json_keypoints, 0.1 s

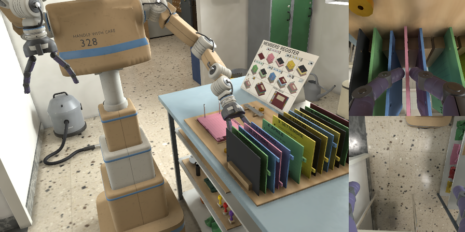R 470 -217 393, 0 0 -100, 0 100 0, 126, tips 0 -74 146, 0 74 147. L 625 390 86, 77 -1 -64, 2 100 0, 5, tips 0 11 146, 0 -11 146. Base. Camera 1414 -106 679, -85 25 -46, 33 94 -10
{"right": {"points": [470.7, -216.4, 513.1, 470.5, -289.7, 393.2, 470.5, -143.6, 392.9], "thumb": [0.0, -74.4, 146.1], "index": [0.0, 73.6, 146.7]}, "left": {"points": [532.6, 391.9, 163.3, 624.7, 403.1, 86.2, 624.3, 377.7, 86.2], "thumb": [0.0, 11.5, 145.7], "index": [0.0, -10.5, 146.4]}, "base": [0.0, 0.0, 0.000]}

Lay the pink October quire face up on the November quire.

{"left": {"points": [532.4, 392.0, 163.1, 624.5, 400.7, 86.0, 624.2, 380.7, 85.9], "thumb": [0.0, 7.6, 145.7], "index": [0.0, -6.6, 146.4]}, "base": [-0.1, 0.0, 0.000]}
